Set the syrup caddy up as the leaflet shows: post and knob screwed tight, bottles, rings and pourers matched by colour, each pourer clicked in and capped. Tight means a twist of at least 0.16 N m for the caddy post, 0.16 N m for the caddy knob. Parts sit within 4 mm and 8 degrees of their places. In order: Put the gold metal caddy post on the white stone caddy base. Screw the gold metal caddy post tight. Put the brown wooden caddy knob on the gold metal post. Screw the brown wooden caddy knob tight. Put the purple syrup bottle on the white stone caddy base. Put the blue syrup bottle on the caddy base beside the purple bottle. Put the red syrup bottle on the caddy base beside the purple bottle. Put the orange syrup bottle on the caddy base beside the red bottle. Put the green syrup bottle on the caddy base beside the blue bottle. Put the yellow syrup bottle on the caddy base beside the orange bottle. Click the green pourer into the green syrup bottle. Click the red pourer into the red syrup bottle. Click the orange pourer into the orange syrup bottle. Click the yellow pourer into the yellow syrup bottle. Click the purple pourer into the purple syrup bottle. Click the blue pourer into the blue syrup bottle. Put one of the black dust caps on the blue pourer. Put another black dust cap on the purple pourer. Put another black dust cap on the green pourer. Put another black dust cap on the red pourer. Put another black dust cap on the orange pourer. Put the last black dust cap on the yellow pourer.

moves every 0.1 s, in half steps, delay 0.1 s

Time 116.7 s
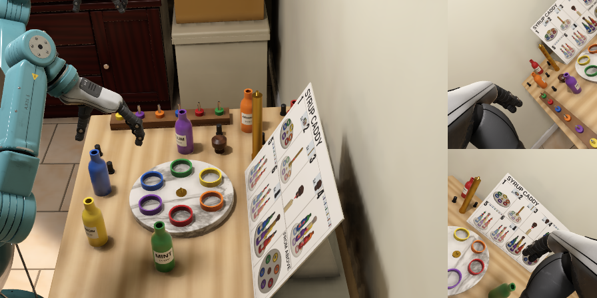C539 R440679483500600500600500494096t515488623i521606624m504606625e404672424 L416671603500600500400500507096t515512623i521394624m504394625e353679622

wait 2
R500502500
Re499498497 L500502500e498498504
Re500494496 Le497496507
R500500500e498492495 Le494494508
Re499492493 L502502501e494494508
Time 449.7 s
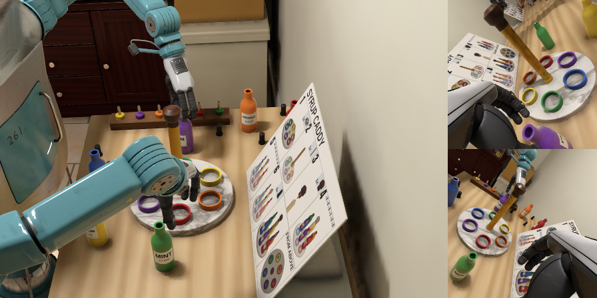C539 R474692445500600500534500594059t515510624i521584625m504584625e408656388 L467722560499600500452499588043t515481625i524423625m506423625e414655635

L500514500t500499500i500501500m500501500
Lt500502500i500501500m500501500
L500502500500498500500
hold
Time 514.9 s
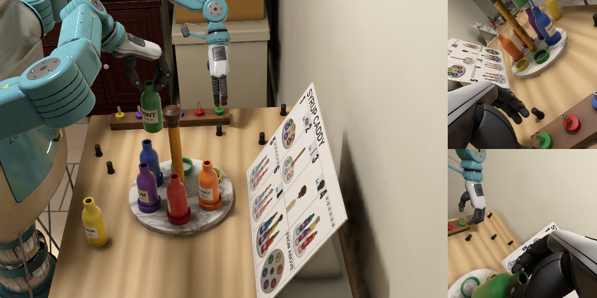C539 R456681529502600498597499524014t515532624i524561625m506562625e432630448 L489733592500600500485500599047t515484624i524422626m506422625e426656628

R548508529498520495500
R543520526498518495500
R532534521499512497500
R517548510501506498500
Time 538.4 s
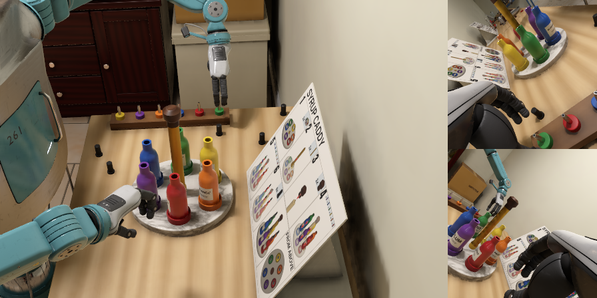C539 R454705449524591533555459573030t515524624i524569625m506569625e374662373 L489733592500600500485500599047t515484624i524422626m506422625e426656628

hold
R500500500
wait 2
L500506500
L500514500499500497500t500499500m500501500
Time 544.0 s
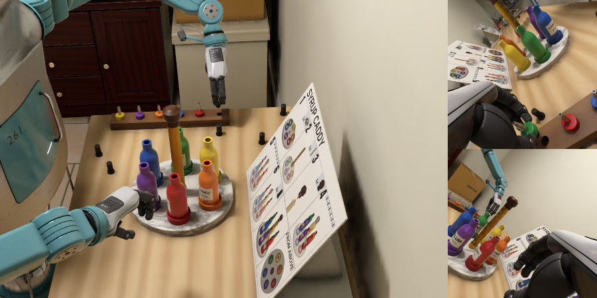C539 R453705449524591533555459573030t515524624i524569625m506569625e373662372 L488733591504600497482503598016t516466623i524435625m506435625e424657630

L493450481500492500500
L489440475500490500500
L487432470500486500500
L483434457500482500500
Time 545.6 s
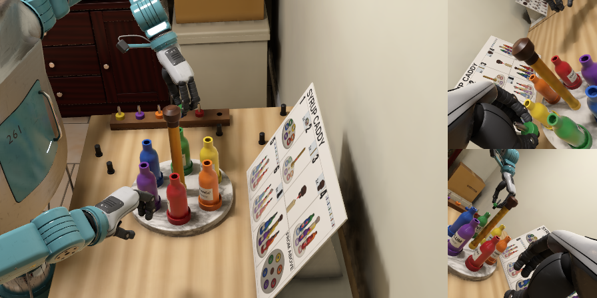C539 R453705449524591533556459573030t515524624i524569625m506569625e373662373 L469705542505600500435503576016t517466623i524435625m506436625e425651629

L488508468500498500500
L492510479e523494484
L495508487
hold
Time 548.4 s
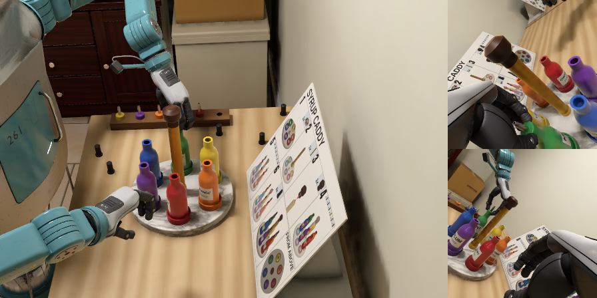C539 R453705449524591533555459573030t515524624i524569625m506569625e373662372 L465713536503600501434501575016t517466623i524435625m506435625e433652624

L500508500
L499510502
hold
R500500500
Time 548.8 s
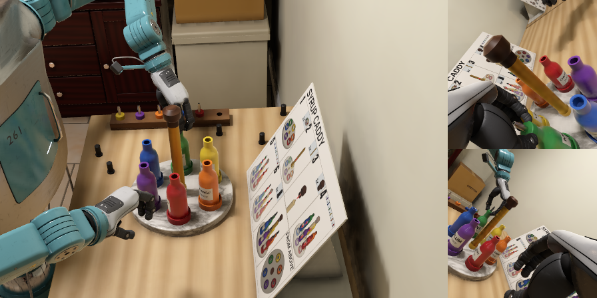C539 R453705449524591533555459573030t515524624i524569625m506569625e373662372 L465714535504600501434502575016t517466623i524435625m506435624e433652624

hold
hold
L499510502
L500512500t500486495
hold
L499512502
L499512502
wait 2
L499508502
L497506501
L499502502
L499500502
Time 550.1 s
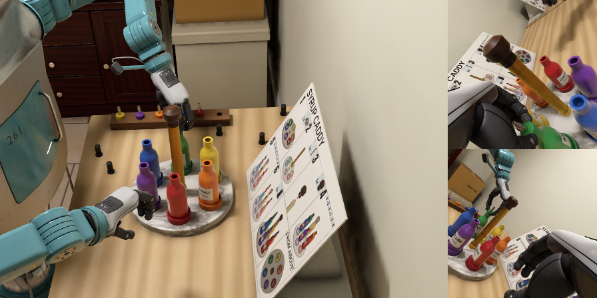C539 R453705449524591533555459573030t515524624i524569625m506569625e373662372 L465714535504600501434502575016t517466623i524435625m506436624e433653624

L500498500
L500496500
L500496500
L500496500
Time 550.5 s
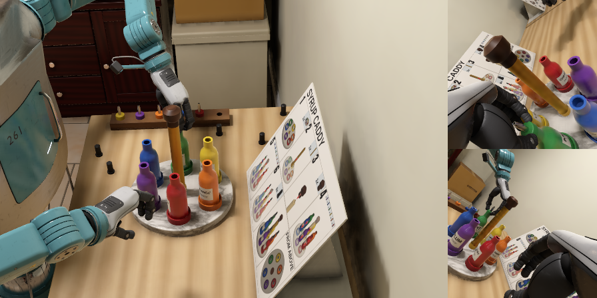C539 R453705449524591533555459573030t515524624i524569625m506569625e373662372 L465714535503600501434501575016t517466623i524435625m506436624e433652624

hold
hold
hold
L500502500
Lt500489497i499506499m500505498
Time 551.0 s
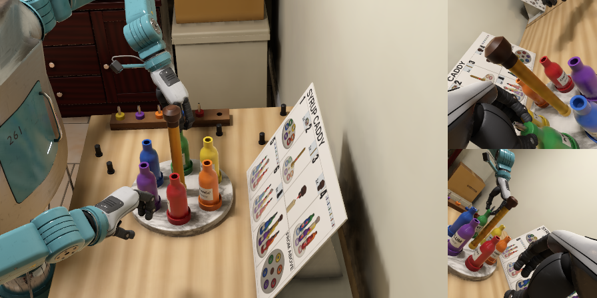C539 R453705449524591533555459573030t515524624i524569625m506569625e373662372 L465713535503600501434501575016t517466623i524435625m506436624e433652624

L500502500t500496499i500502499m500502499
Lt500501500i500499500m500499500
Lt500501500m500499500
Lt500502500i500498500m500498500
Lt500502500i500497500m500498500
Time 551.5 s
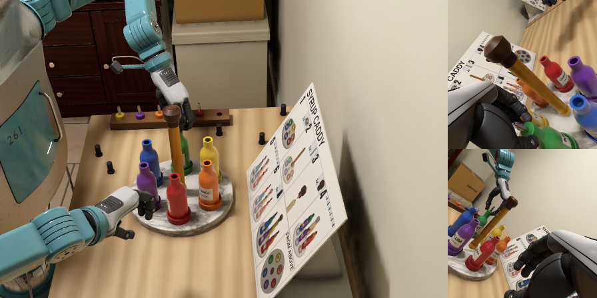C539 R453705449524591533555459573030t515524624i524569625m506569625e373662372 L465714535503600501434501575020t517469623i524433625m506434625e433652624

Lt500507500i500494500m500494500
Lt499512500i500491500m500491500
Lt499511501
Lm500495501
Lt500504501
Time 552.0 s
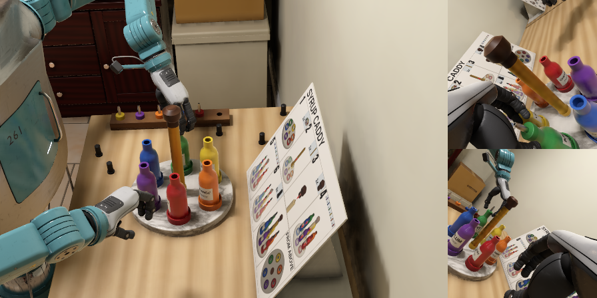C539 R453705449524591533555459573030t515524624i524569625m506569625e373662372 L465714535503600501434501575039t516479624i524425625m506426625e433652624

Lt500502500
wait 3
L500494500
L500484500
L497470501
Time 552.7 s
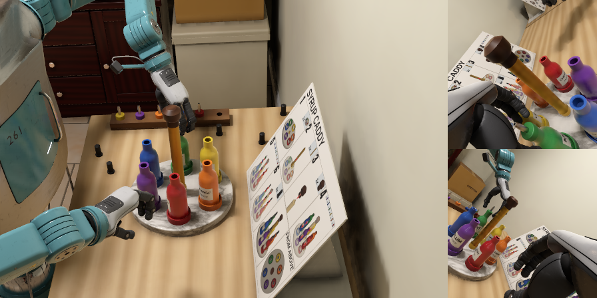C539 R453705449524591533555459573030t515524624i524569625m506569625e373662372 L465713535503600501434501575044t515483624i524423625m506424626e433652624

L499458502
L501450507500502500500
L505450518500508500500
L509470542500518500500
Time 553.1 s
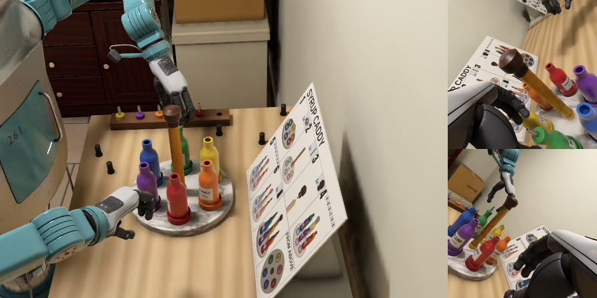C539 R453705449524591533555459573030t515524624i524569625m506569625e373662372 L465704537503600501435501576044t515483624i524423625m506424626e430649626

L514492566498528499500
L517506583498534499500
L520514591499534497500
L520528591499532497500
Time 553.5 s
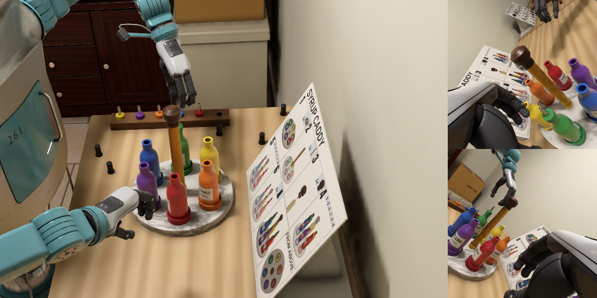C539 R453705449524591533555459573030t515524624i524569625m506569625e373662372 L468702549504600500449502586044t515483624i524423625m506424626e419651632

L517540592498530499500
L514548593500526500500
L511552591501524498500t500501500m500499499
L512556589503522499500
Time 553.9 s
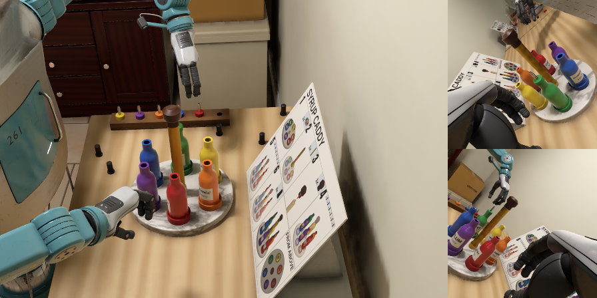C539 R453705449524591533555459573030t515524624i524569625m506569625e373662372 L472709568504600497468504595044t515483624i524423625m506424626e409654636

L514556584502520501500m500499500
L513560572502516501500
L509560557501512498500
L503556537
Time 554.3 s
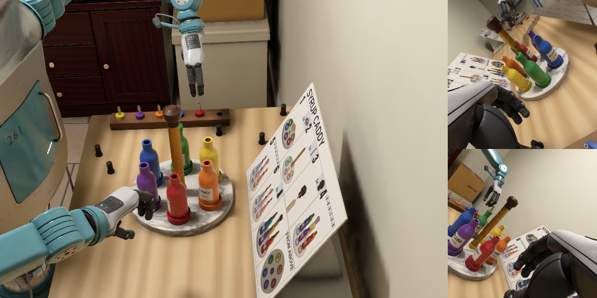C539 R453705449524591533555459573030t515524624i524569625m506569625e373662372 L475721586504600497482504598046t515483624i524423625m506422625e409655636

L502548519
L500534509
L500520504
L499510502
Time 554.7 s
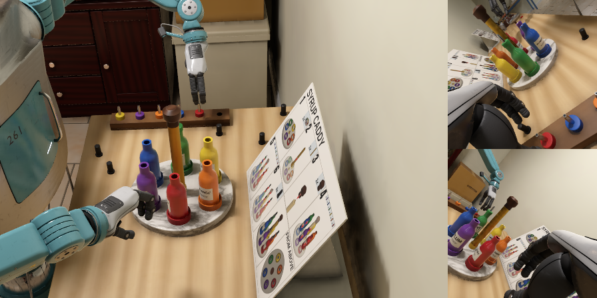C539 R453705449524591533555459573030t515524624i524569625m506569625e373662372 L475731591504600497484504599046t515484624i524423625m506422625e411656635

hold
hold
hold
L500506500
L500512500t500499500m500501500
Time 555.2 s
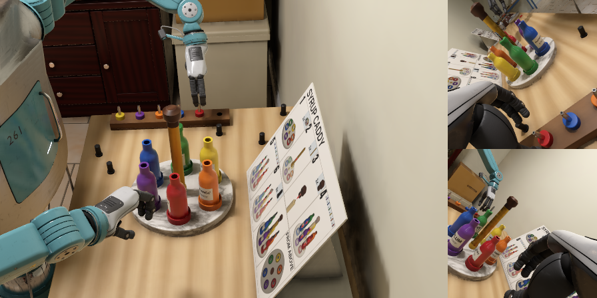C539 R453705449524591533555459573030t515524624i524569625m506569625e373662372 L475733591504600497484504599046t515484624i524423625m506422625e412656635

L501522498
L502528496
L503530495500502500500
L503528495
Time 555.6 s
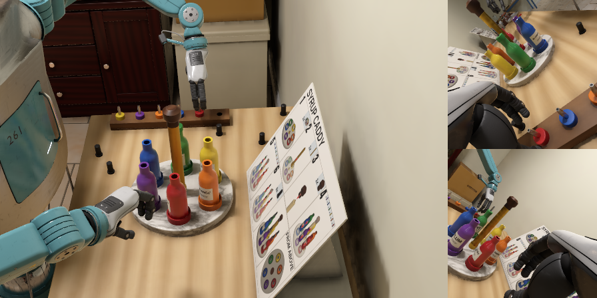C539 R453705449524591533555459573030t515524624i524569625m506569625e373662372 L475738591504600497484504599044t515483624i524423625m506423625e415657634

L500526496t500496500i499502500m500502500
L499524497t500498500i500502500
L500520500t500497500i500501500
L500514500t500493499i500503500m500504499
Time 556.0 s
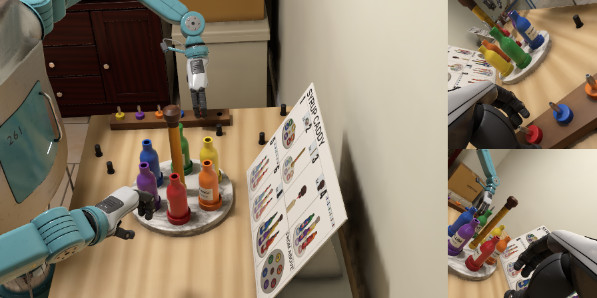C539 R453705449524591533555459573030t515524624i524569625m506569625e373662372 L476742590504600497485504599041t515481624i524425625m506425625e416658633

L500508500t500501500i500500501m501500500
Lm500499500
Li500499500
Lt500499500i500503499m500503500
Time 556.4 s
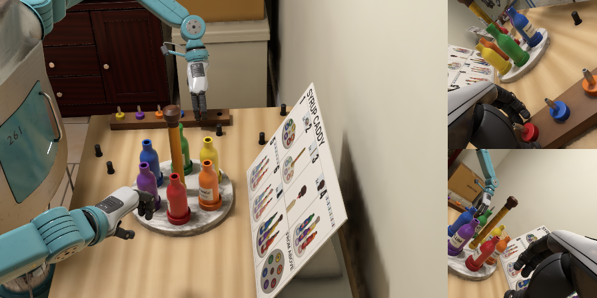C539 R453705449524591533555459573030t515524624i524569625m506569625e373662372 L476744590504600497485504599038t515479624i524425626m507426625e417658633

Lt500496500i500504499m500502500
Lt500490499i499506499m500505499
Lt501484497i499508499m499507498
hold
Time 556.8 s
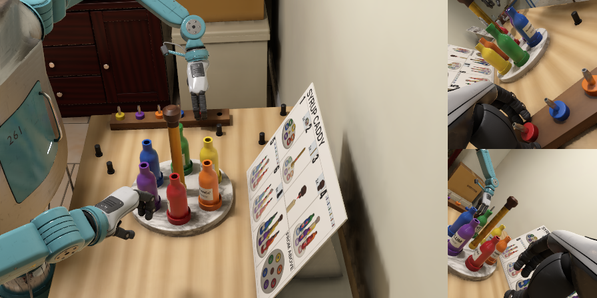C539 R453705449524591533555459573030t515524624i524569625m506569625e373662372 L476744590504600497485504599033t515477624i524429625m507428625e417658633

Lt501489497i500505499m500505499
Lt501490497i500506499m500503499
hold
Lt501490497i499505499
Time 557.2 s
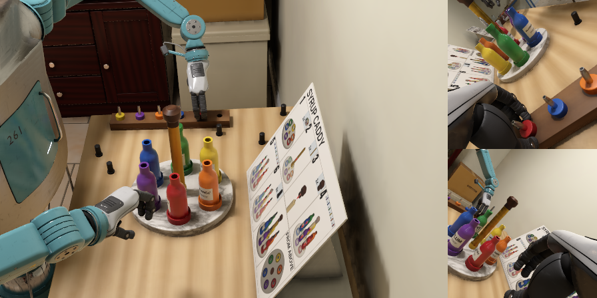C539 R453705449524591533555459573030t515524624i524569625m506569625e373662372 L476745590504600497485504599022t515470623i524433624m506433624e417658633

hold
hold
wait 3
L499496497
L500494496
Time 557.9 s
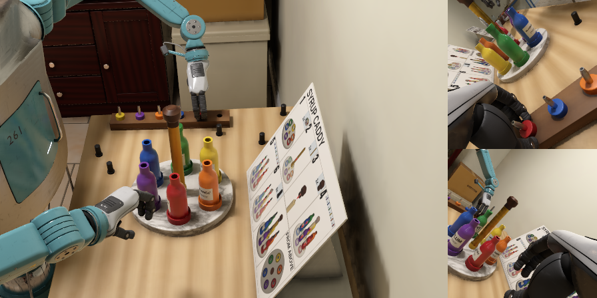C539 R453705449524591533555459573030t515524624i524569625m506569625e373662372 L476745590504600497485504599022t515470623i523433625m506433623e417658633

Lt501488497i499508499m500505499
Lm500506500
Li499508498m500506499
Lt501489497i499509498m500506499
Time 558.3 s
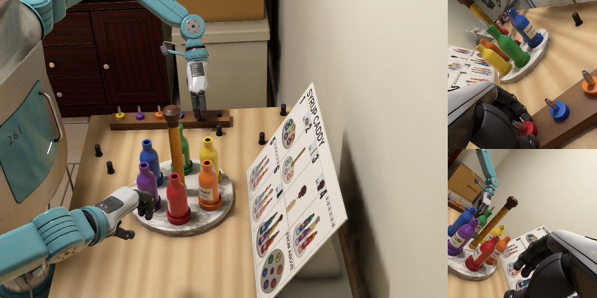C539 R453705449524591533555459573030t515524624i524569625m506569625e373662372 L476744590504600497485504599017t515467622i523434625m506435624e417658633

Lt501488497i499509498m500506498
Lt501487496
Li499509498m500506498
hold
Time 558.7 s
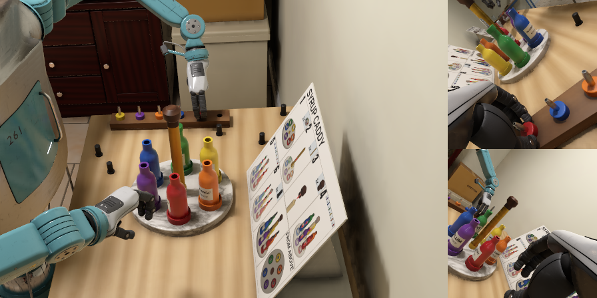C539 R453705449524591533555459573030t515524624i524569625m506569625e373662372 L476744590504600497485504599017t515467623i523435625m506436624e417658633

hold
L500496500
L500490500t502486496i499509497m500507498
L502482501
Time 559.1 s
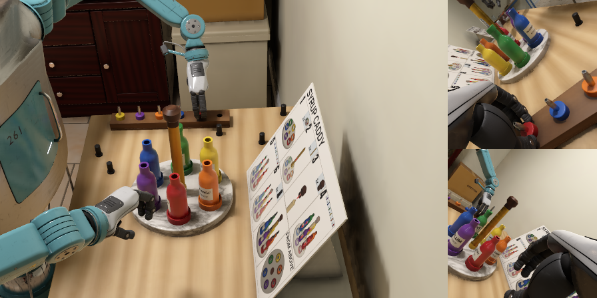C539 R453705449524591533555459573030t515524624i524569625m506569625e373662372 L476743590504600497485504599016t515467623i523436625m506436624e417658633

L502476501
L500474500
L501474498
L504468491500496500500
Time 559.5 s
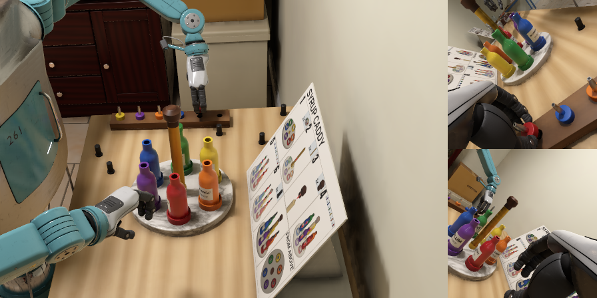C539 R453705449524591533555459573030t515524624i524569625m506569625e373662372 L476739590504600497485504599016t515468623i524436625m506437625e415657634

L507464481500494500500
L508454473500492500500
L508446468500492500500
L510438463500490500500
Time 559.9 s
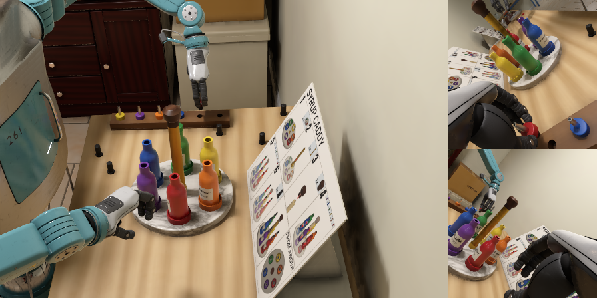C539 R453705449524591533555459573030t515524624i524569625m506569625e373662372 L477731586505600497481504598016t515468623i524436625m506437625e413656635

L513432458499486502500
L517428455499484502500
L517430453500484500500
L518436442500484500500
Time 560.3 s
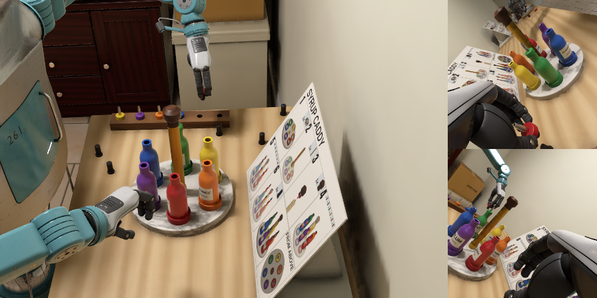C539 R453705449524591533555459573030t515524624i524569625m506569625e373662372 L479717578504600498472503596016t515468623i524436625m506437625e413654635

L518442431500480500500
L519448425498478499500
L519458421498476499500e547482480
L519466416500474500500
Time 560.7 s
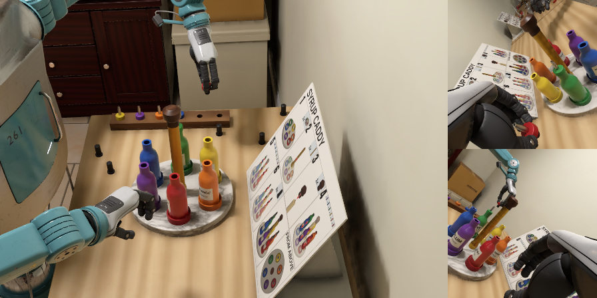C539 R453705449524591533556459573030t515524624i524569625m506569625e373662372 L483704564505600499459503591016t515468623i524436625m506437624e419653632

L519470416500474500500
L517476415497474501500
L515476415498474499500
L513478414500474500500
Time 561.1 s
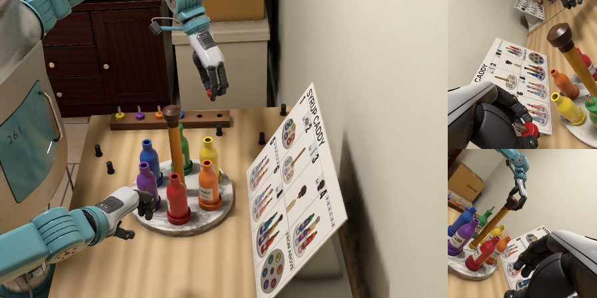C539 R453705449524591533556459573030t515524624i524569625m506569625e373662372 L487698546505600499443503582016t515468623i524436625m506437624e431649625

L510480412500472500500
L506484410498470499500e562474432
L500488410498470499500
L493492411498470499500
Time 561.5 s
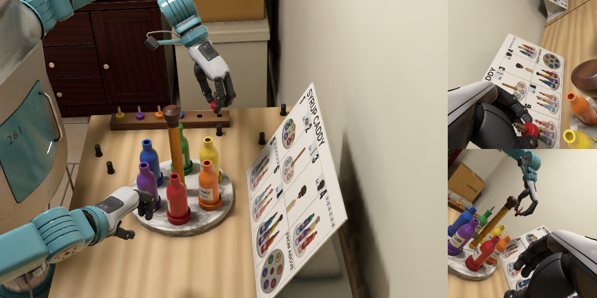C539 R453705449524591533556459573030t515524624i524569625m506569625e373662372 L489694527505600501427503569016t515468623i524436625m506437624e444644612

L487494410498468499500
L481500412500468500500
L478504415500468500500e541482398
L465508422500470500500
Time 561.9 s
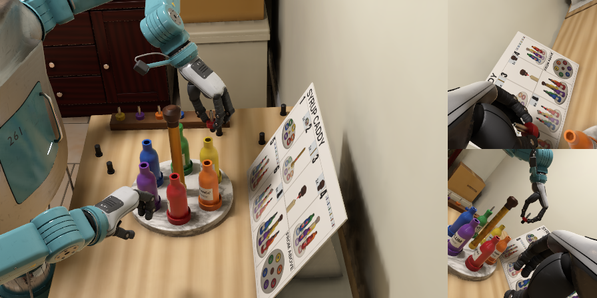C539 R453705449524591533555459573030t515524624i524569625m506569625e373662372 L487693508505600502414503550016t515468623i524436625m506437624e456641593

L449510434500474500500
L436514457498480499500
L430516479498484499500
L438522491500488500500
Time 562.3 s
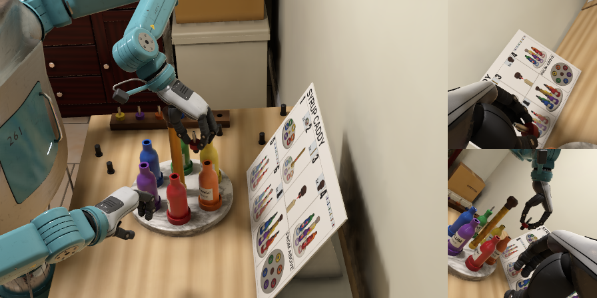C539 R453705449524591533556459573030t515524624i524569625m506569625e373662372 L477695494504600502406503533016t515468623i524436625m506437624e461639575

L451526493502492501500
L471532496e504510478
L487534499
L497532501
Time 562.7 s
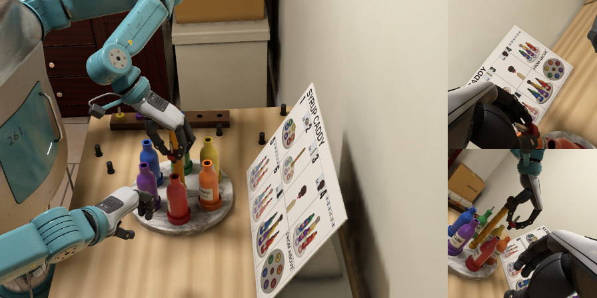C539 R453705449524591533556459573030t515524624i524569625m506569625e373662372 L466700493504600503404504527016t515468623i524436625m506437624e462641568

L499530502
L502524501
L502516501
hold
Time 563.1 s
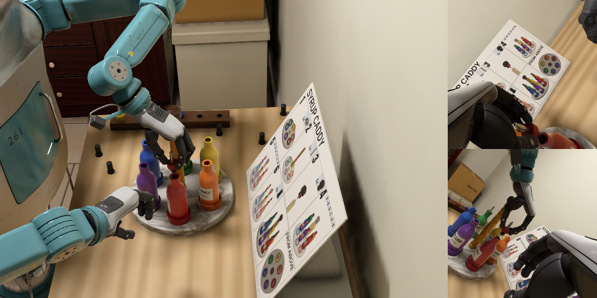C539 R453705449524591533555459573030t515524624i524569625m506569625e373662372 L466707493504600503404503527016t515468623i524436625m506437624e462644567

L500502500500498500500
L500500500
hold
hold
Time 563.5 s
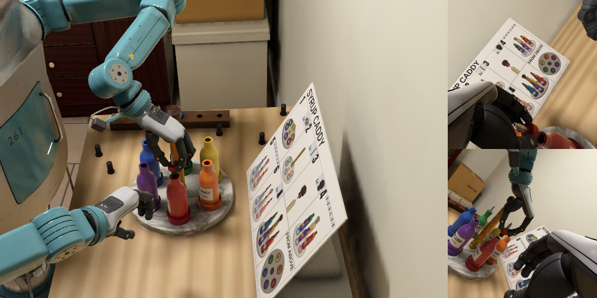C539 R453705449524591533555459573030t515524624i524569625m506569625e373662372 L466707493504600503404503526016t515468623i524436625m506437624e462645567

L500502500t503485495i499508498m500507497
L500504500499500502500
L501508503501500503500
L500512504501500503500
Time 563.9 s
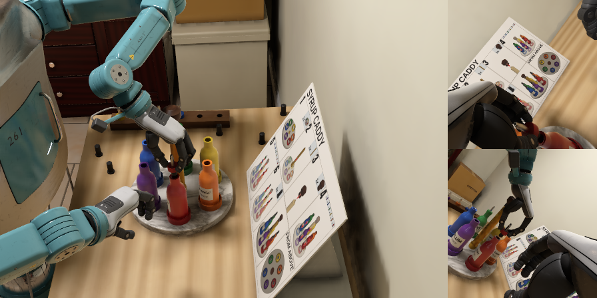C539 R453705449524591533555459573030t515524624i524569625m506569625e373662372 L466708493503600503404503526016t517468623i524436625m507437624e463645567

L498512504501500503500
L499508502
L500508500
L500508500
